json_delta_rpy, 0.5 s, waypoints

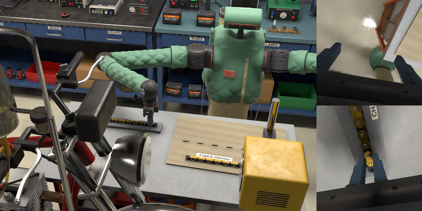R 590 -451 44, 0 0 -100, -100 6 0, 15. L 646 426 279, 0 0 -100, 0 -100 0, 110. Base. Camera 2142 -201 1342, -79 -11 -60, -12 99 -1

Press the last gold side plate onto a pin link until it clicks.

{"right": {"position": {"x": 0.2, "y": 0.8, "z": -0.5}, "rotation": {"roll": 0.1, "pitch": 0.1, "yaw": 0.0}, "grip": 0.00}, "left": {"position": {"x": 0.5, "y": -0.3, "z": -0.1}}, "base": {"forward": 0.0, "left": 0.1, "turn_left": 0.0}}
